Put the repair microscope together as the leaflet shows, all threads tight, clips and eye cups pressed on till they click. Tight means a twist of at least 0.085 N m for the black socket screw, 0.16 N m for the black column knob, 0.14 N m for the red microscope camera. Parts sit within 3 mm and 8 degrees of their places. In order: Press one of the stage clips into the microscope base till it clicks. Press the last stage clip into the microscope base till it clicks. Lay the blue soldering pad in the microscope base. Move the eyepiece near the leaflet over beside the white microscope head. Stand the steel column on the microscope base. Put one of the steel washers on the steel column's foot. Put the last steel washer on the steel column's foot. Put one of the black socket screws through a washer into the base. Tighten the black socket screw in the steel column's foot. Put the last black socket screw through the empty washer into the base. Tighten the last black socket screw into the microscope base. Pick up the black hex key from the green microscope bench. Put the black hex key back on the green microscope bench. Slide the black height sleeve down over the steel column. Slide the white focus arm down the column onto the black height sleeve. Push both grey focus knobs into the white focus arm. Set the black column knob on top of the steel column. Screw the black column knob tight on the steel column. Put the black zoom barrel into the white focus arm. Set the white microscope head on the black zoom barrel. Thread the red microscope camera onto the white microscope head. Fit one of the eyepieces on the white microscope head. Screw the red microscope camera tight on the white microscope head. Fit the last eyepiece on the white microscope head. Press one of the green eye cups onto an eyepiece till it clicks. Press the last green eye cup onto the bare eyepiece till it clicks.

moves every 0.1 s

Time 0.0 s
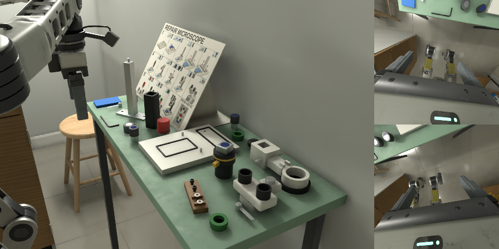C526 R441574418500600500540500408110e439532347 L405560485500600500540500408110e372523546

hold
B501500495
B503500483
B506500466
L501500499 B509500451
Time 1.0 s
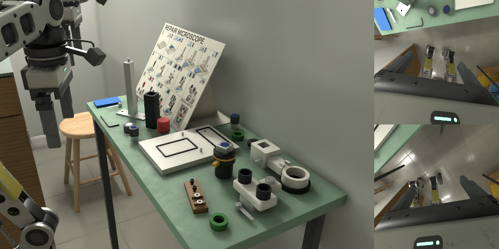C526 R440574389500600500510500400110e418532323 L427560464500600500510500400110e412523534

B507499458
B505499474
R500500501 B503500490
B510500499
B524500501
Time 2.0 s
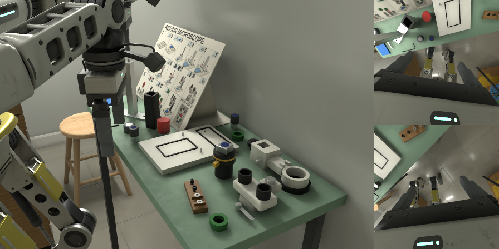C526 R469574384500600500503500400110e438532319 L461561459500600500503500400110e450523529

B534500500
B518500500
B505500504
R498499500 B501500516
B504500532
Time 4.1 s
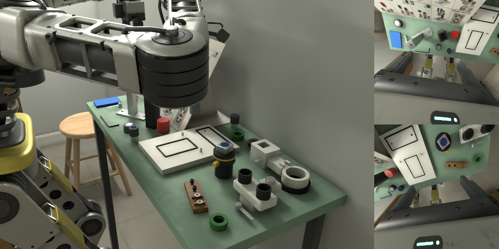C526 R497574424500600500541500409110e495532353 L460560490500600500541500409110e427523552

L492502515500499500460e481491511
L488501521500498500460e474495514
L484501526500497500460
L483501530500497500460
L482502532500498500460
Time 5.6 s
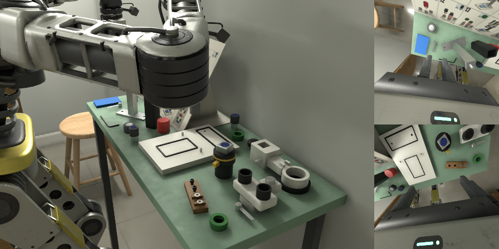C526 R497574424500600500541500409110e495532353 L440579526500600500552500415025e379530564

L497534506
L498535504500499500500
L499535502
L500536500
L500535500
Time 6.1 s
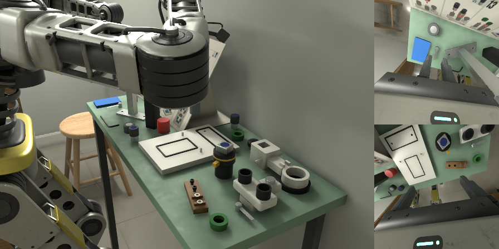C526 R497574424500600500541500409110e495532353 L439597528500600500554500416025e377535564

L500532500
L500527500
L500519499
L501511499
hold
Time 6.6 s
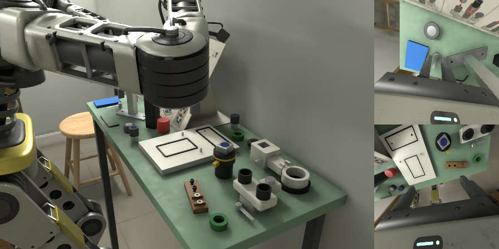C526 R497574424500600500541500409110e495532353 L439612528500600500554500416025e379539564

L500501500
hold
hold
L500502501
L500505501
L499510500
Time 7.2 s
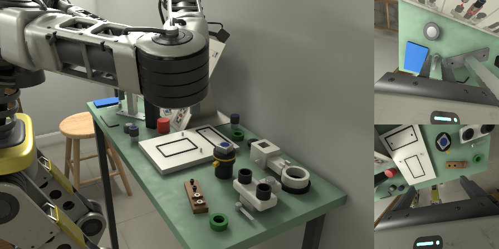C526 R497574424500600500541500409110e495532353 L439613528500600500554500416025e379539564

L499513499
L499514499
L499514500e503501500
L500511500
L501506500
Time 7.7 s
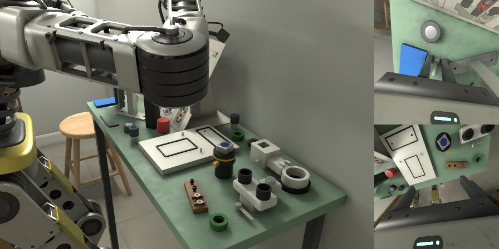C526 R497574424500600500541500409110e495532353 L438620528500600500554500416025e381541563

L500503500
hold
hold
L500500500500500500476
hold
hold
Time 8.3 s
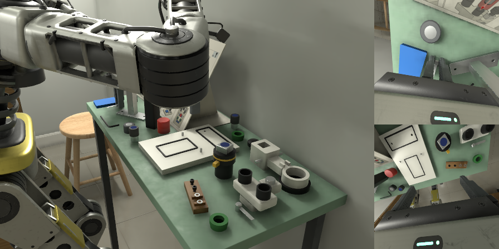C526 R497574424500600500541500409110e495532353 L438621528500600500554500416013e381541563

hold
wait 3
R498500502501500501500
R494501504503501504500
R490502506504503507500
R486502509506504509500
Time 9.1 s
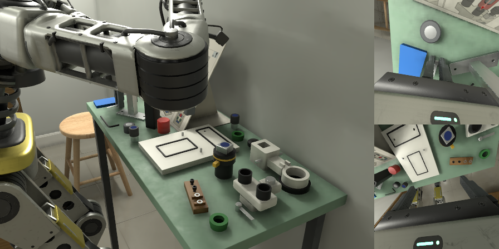C526 R493575426493600505538507408110e495533352 L438621528500600500554500416013e381541563

R482501512508505511500
R479499515510506514500
R476496518511508517500e496503493
R474492520512510520500e496503494
R473487522513513523500e495505493
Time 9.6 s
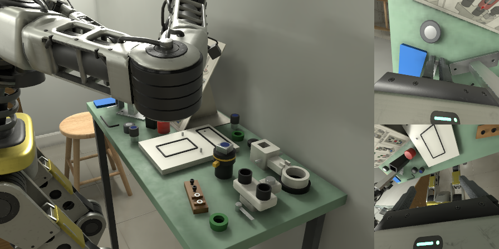C526 R481572435466590528517535408110e493535350 L438621528500600500554500416013e381541563

R474481525514515526500e494507492
R477475527514517528500e493507492
R482469527514519531500e492507491 L500500500
R490463527513522534500e492507490
R500457527512524536500e492507490
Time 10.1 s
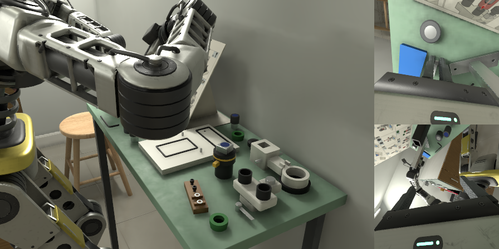C526 R472556450442550564459550424110e490539345 L438621528500600500554500416013e381541563

R511454525512526538500e490506489
R524454522511528541500e489505489
R538458517509530543500
R551464512507531545500
R562474505506532547500
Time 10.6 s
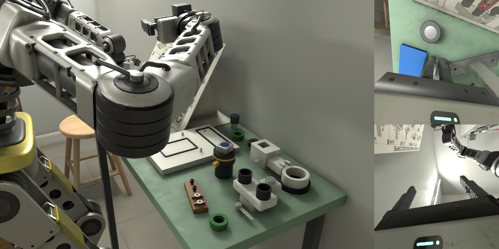C526 R491534459470497595405500470110e484542339 L438621528500600500554500416013e381541563

R571486497505532548500
R576500488503532549500
R577516479501532550500
R572531470500533551500
R564545463499532551500
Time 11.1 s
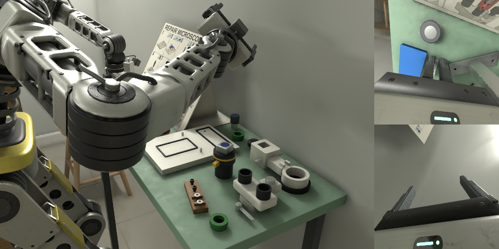C526 R527538450531494595434426517110e478542334 L438621528500600500554500416013e381541563

R552557458498531550500e490498490
R539564453496531549500e490501491
R523567451494529546500e490499492
R510558451492527540500e492496494
R500549455489522534500e495497496
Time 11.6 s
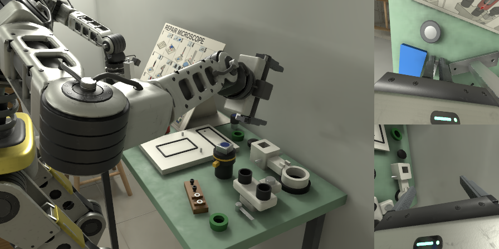C526 R545574423561551561536414536110e473541329 L438621528500600500554500416013e381541563

R494537461487517527500e497499497
R491525465486513521500e499500499
R488517469486510518500e500500500
R486512471487508516500e500501500
R484509474488506515500e500501500
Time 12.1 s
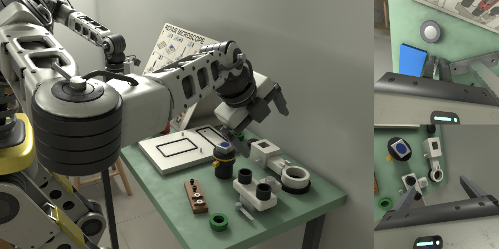C526 R538585405546583533572444541110e472540328 L438621528500600500554500416013e381541563

R482506476488504514500e500501500
R481503478489502513500e500501501
R481502480490502513500e500502500
R482501482492501512500e500501500
R483499484493501510500e500501500
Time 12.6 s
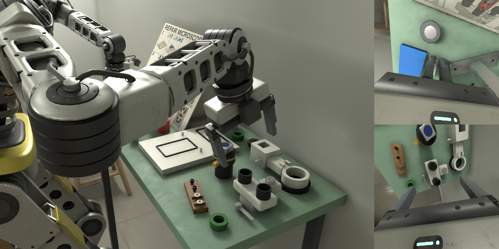C526 R528586394525596516584470546110e471540328 L438621528500600500554500416013e381541563

R485498486493500509500
R487498489494500508500
R489499491496500507500
R492499493497500505500
R495499495498500503500
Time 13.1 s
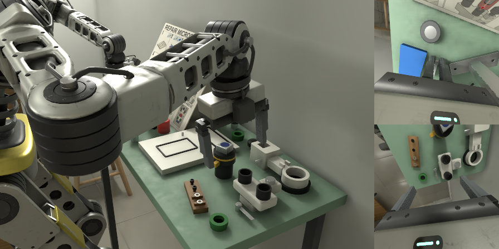C526 R522585389513599507587485548110e471540328 L438621528500600500554500416013e380542563

R497499499
hold
R500500500
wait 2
R500503500500500500460 L500495500
R501507501500500500460 L500490500
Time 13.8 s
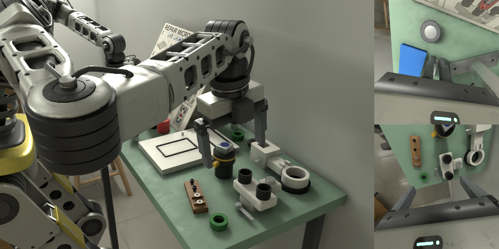C526 R521585388512599507587486548110e471539327 L438621528500600500554500416013e380541563

R502513501500500500460 L499481500
R502518502500500500460e500511503 L499472501
R502522502500500500460 L499465501
R502525501500500500477 L500461501
R503527501 L500460500500501500500
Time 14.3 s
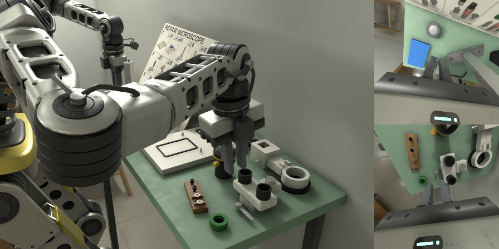C526 R522596389512599507587486548018e471544329 L438604528500600500554500416013e377536564

R503527502 L500459500
R503526502 L499459500
R502525502 L499460500
R502523501499500500500 L501461497
R502520502 L504462494500501501500
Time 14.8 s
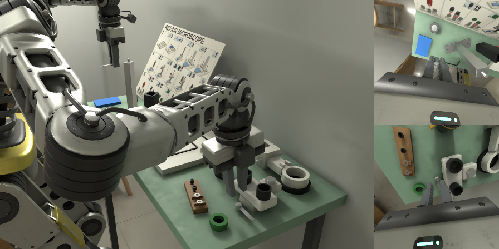C526 R524610390512599507587486548018e471551331 L438582527501600500553500415013e375530564

R502514501 L508465489
R501509501 L511468484500501500500e527490503
L515472480500501500500
L518476478
L522485475499501500500
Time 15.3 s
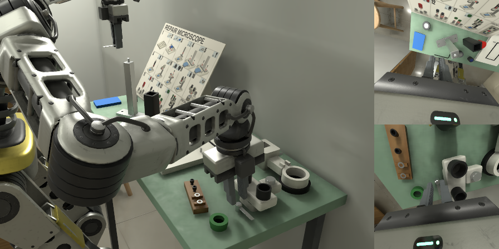C526 R524615391512599506587486548018e472553332 L444565518500600500551500414013e391526565

L525492472
L528497470500501500500
L529500470
L528501470
L528502470e538496483
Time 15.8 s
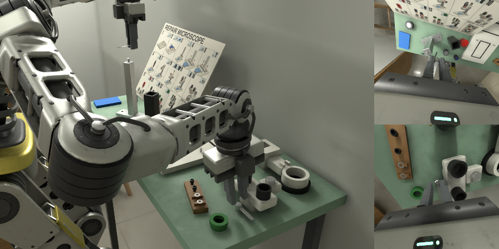C526 R524614391512599506587487548018e472553332 L458563504499600500550501414013e416525558

L527505470500501499500
L526508471
L525511472
R500500500 L524514473
L523517473499501500500
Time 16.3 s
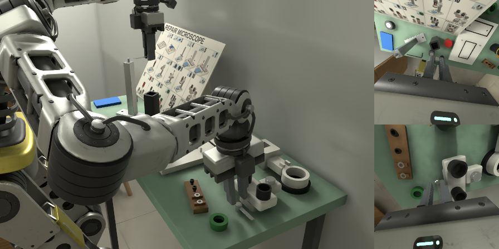C526 R524614391512599506587487548018e471553332 L472567488500600500550500413013e435526546

L523519473
L524520473500501499500
L524521473
L522518475
L518515479
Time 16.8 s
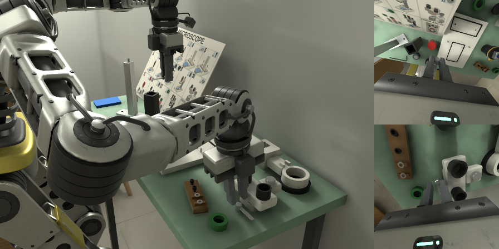C526 R524615391512599506587486548018e471553332 L486579472500600500548500413013e447530532

L512510485
L507506492
L503503497
L501501499
hold
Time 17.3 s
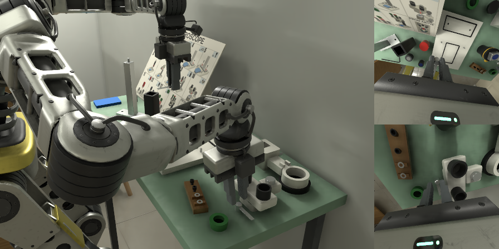C526 R524614391512599506587486548018e471553332 L489582468500600500548500413013e449532528

hold
hold
Le500485502
Le500474501
Le500471499
Le499471498
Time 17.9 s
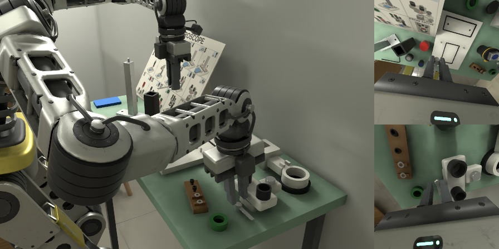C526 R524615391512599506587486548018e471553332 L489582468500600500548500413013e450523528

Le499475497
hold
hold
hold
hold
hold
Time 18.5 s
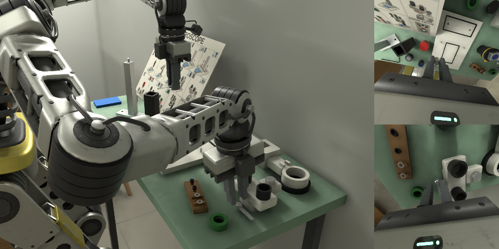C526 R524615391512599506587486548018e471553332 L489582468500600500548500413013e449517527

R500501500 L501502500
R501502500 L502506499
R501504500 L503513498
R501505500 L505519497
R501507500 L506523497
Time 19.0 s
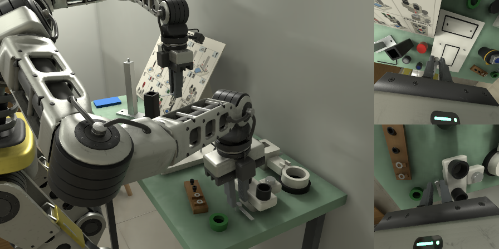C526 R525616390512599506587487548018e471553333 L491588467500600500548500413013e450520525

R501508500501500500500 L507525497
R501507500 L506527496
R501505500 L506527496
R501504500 L505527498
L504527499
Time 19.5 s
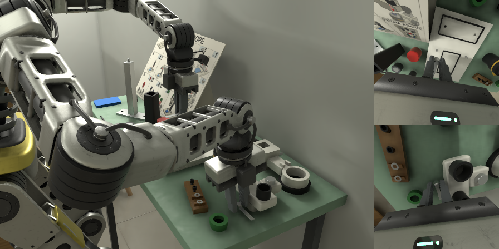C526 R525619391512599507587486548018e471555333 L494601465500600500549500413013e453528521

R500501500 L502525501
L501521501
L500515501
L500509500
hold
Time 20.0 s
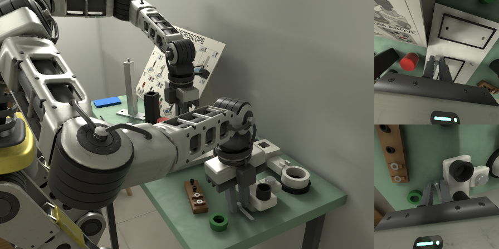C526 R525620391512599507587486548018e471555333 L495612465500600500548500413013e453534520

hold
hold
R500500500500500500482
hold
hold
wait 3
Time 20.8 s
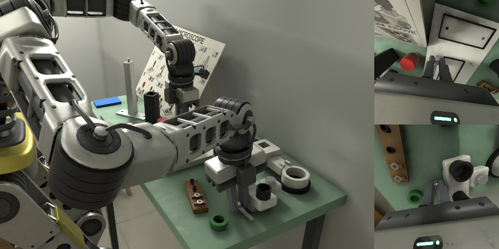C526 R525619391512599507587486548013e471555333 L495612465500600500548500413013e453534520

L501502500500501500500
L501504500
L500504500
L500503500
L500504500
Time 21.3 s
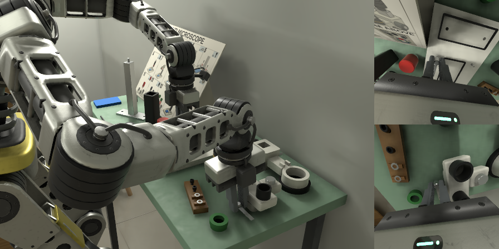C526 R525619391512599507587486548013e471555333 L495613465500600500548500412013e453535520

L500504500
L500504500
L500504500
L500505500
L500505500
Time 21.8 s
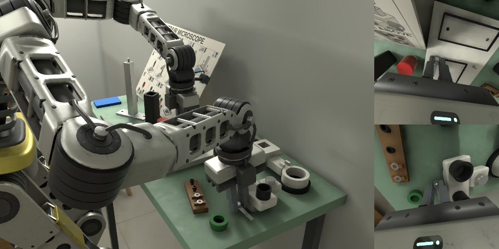C526 R525619391512599507587486548013e471555333 L495615466500600500548500412013e453536519

L500504500
L501504500
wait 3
L500504500
L500505500
L500506500
L500507500
hold
hold
L500505500
L500503500
L500501500
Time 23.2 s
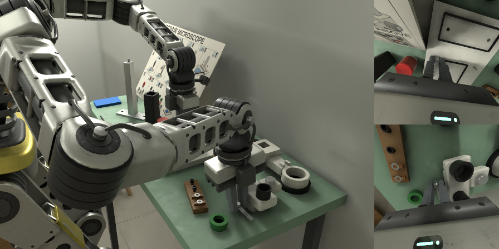C526 R525619391512599507587486548013e471555333 L495616466500600500548500412013e453537519

L500500500
L501499500
R501501500
L501498500
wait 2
R500498500 L501499500500500500515
R500494499 L501500500500500500511
R498487498
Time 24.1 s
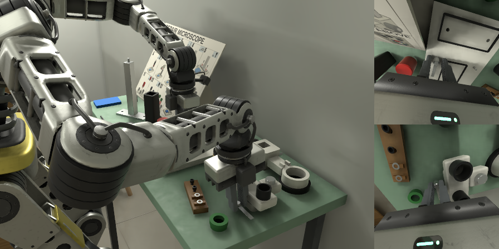C526 R525619391512599507587486548013e471554333 L495616466500600500548500412026e453537519

R497481498 L499500500
R496476499500501500500 L499495500e501494500
R495473499500503501500 L499488500
R494472501499506502500 L499479499
R493473503499509503500 L499470499
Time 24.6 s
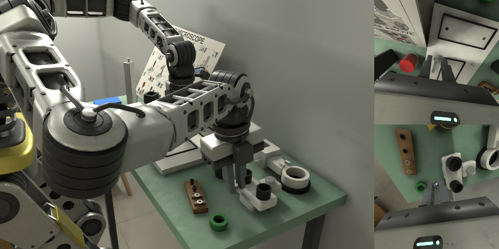C526 R523607390512599506588487545013e471548330 L495613465500600500548500412024e453533520

R493474505499511503500 L498463500
R493475506499512503500 L495459502
R492479508499513503500 L489460506
R493483510499513503500 L485462510
R494488512499513502500 L483463512
